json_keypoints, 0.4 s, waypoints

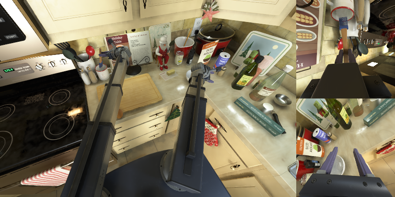R 442 -683 197, 7 -78 -62, -74 37 -56, 52. L 905 -25 264, 73 60 -33, -65 76 -4, 16. Camera 29 -30 797, 55 -23 -80, -39 -92 0
{"right": {"points": [433.7, -589.3, 270.6, 468.8, -696.8, 216.6, 415.3, -670.0, 176.5]}, "left": {"points": [818.1, -97.5, 304.3, 893.7, -11.8, 263.6, 916.9, -39.1, 265.0]}}

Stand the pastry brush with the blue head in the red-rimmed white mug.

{"right": {"points": [433.5, -589.4, 270.7, 468.6, -696.8, 216.6, 415.1, -670.1, 176.6]}, "left": {"points": [828.7, -99.7, 304.4, 909.7, -19.8, 264.9, 922.5, -35.4, 264.9]}}
